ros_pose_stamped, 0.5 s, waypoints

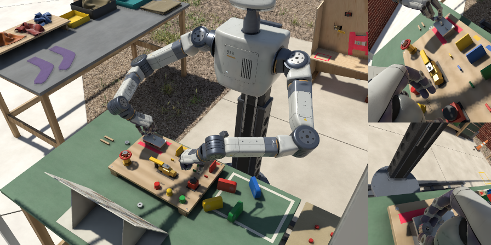R 435 -316 931, 0 0 -100, -71 71 0, 14, tips 15 31 124, 24 59 125, 6 61 125, -10 42 56, -22 42 51. L 551 30 992, 0 -1 -100, 0 100 -1, 41, tips 15 -19 124, 24 -75 126, 7 -74 125, -10 -40 66, -22 -39 60. Base. Camera 1294 532 2013, -61 -44 -65, -57 82 -3
right_pose: {position: {x: 0.4347, y: -0.3157, z: 0.9310}, orientation: {x: 0.384, y: -0.923, z: -0.002, w: 0.000}}
right_gripper: {position: 0.0142}
right_thumb: {thumb_x: 0.0151, thumb_y: 0.0311, thumb_z: 0.1243}
right_index: {index_x: 0.0235, index_y: 0.0594, index_z: 0.1251}
right_middle: {middle_x: 0.0065, middle_y: 0.0612, middle_z: 0.1247}
right_ring: {ring_x: -0.0099, ring_y: 0.0425, ring_z: 0.0562}
right_little: {little_x: -0.0220, little_y: 0.0422, little_z: 0.0508}
left_pose: {position: {x: 0.5507, y: 0.0303, z: 0.9917}, orientation: {x: 0.000, y: -1.000, z: 0.004, w: 0.000}}
left_gripper: {position: 0.0407}
left_thumb: {thumb_x: 0.0152, thumb_y: -0.0188, thumb_z: 0.1245}
left_index: {index_x: 0.0236, index_y: -0.0746, index_z: 0.1255}
left_middle: {middle_x: 0.0065, middle_y: -0.0744, middle_z: 0.1254}
left_ring: {ring_x: -0.0101, ring_y: -0.0403, ring_z: 0.0658}
left_little: {little_x: -0.0216, little_y: -0.0387, little_z: 0.0599}
base: {forward: 0.0000, left: 0.0000, turn_left: 0.000}

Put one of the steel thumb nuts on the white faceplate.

right_pose: {position: {x: 0.4347, y: -0.3157, z: 0.9250}, orientation: {x: 0.337, y: -0.941, z: -0.001, w: 0.000}}
right_gripper: {position: 0.0000}
right_thumb: {thumb_x: 0.0161, thumb_y: 0.0419, thumb_z: 0.1213}
right_index: {index_x: 0.0225, index_y: 0.0541, index_z: 0.1234}
right_middle: {middle_x: 0.0064, middle_y: 0.0569, middle_z: 0.1229}
right_ring: {ring_x: -0.0100, ring_y: 0.0426, ring_z: 0.0561}
right_little: {little_x: -0.0213, little_y: 0.0413, little_z: 0.0508}
left_pose: {position: {x: 0.5498, y: 0.0302, z: 0.9913}, orientation: {x: -0.003, y: -1.000, z: 0.006, w: -0.003}}
left_gripper: {position: 0.0408}
left_thumb: {thumb_x: 0.0153, thumb_y: -0.0185, thumb_z: 0.1245}
left_index: {index_x: 0.0235, index_y: -0.0746, index_z: 0.1255}
left_middle: {middle_x: 0.0065, middle_y: -0.0745, middle_z: 0.1254}
left_ring: {ring_x: -0.0101, ring_y: -0.0404, ring_z: 0.0656}
left_little: {little_x: -0.0214, little_y: -0.0387, little_z: 0.0599}
base: {forward: 0.0000, left: -0.0001, turn_left: 0.000}
